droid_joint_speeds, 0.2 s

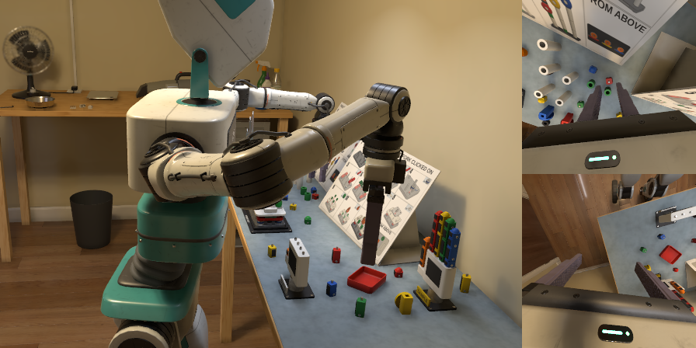R joints 119 55 -97 102 -71 102 -121, 430 -281 1117, 0 0 -100, 19 98 0, 128. L joints 88 83 -92 73 -89 87 37, 399 617 934, -1 0 -100, 73 -68 -1, 36. Torso joints 390. Base. Camera 242 -1217 1553, -2 95 -32, 100 4 5

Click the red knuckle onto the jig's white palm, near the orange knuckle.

[0.00, -0.01, 0.00, 0.00, 0.00, 0.00, 0.00, 0.00, -0.22, -0.01, -0.08, -0.05, 0.10, -0.32, -0.04, 0.72, 0.000, 0.000, 0.000, 0.00]
